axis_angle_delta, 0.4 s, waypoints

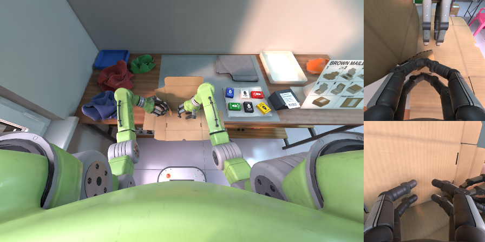R 483 -11 26, -1 42 -91, -3 91 42, 29, tips 18 -22 146, 18 23 147, -18 22 146, -18 -23 147. L 501 106 45, 4 -77 -64, -100 -3 -2, 0, tips 19 4 145, 18 -4 146, -18 -5 146, -18 4 146. Base. Head 0 64. Camera 92 1 733, 44 0 -90, 0 -100 0

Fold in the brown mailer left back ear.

right position: -0.1 -0.1 -0.8; rotation: 0.78 0.21 0.60 0.2; gripper: 4.2; thumb: -0.1 -1.3 0.2; index: 0.0 -0.1 0.0; middle: 0.0 0.0 0.0; ring: 0.0 -0.4 0.1
left position: -0.4 -1.2 0.1; rotation: -0.26 0.81 -0.52 0.1; thumb: 0.0 -3.1 -2.3; index: 0.0 4.5 -3.9; middle: 0.0 4.4 -3.7; ring: 0.0 -4.5 -3.9
base: 0.0 0.0 0.0
